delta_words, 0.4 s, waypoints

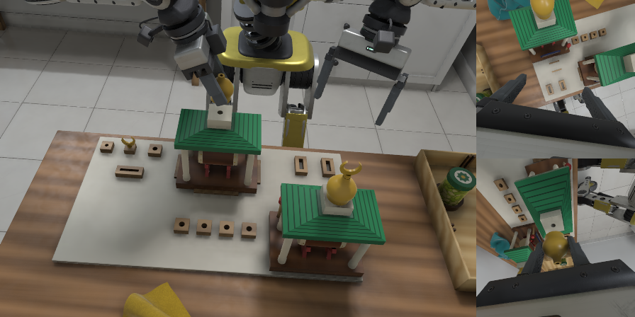R -5 441 545, 42 91 -2, 4 0 100, 46. L 229 444 521, -19 94 -29, -85 0 53, 110. Base. Camera 701, 5 76 65, 100 -6 0

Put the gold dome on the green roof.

R right 1 down 13 tipaway 0 close 10 L right 0 B500500500
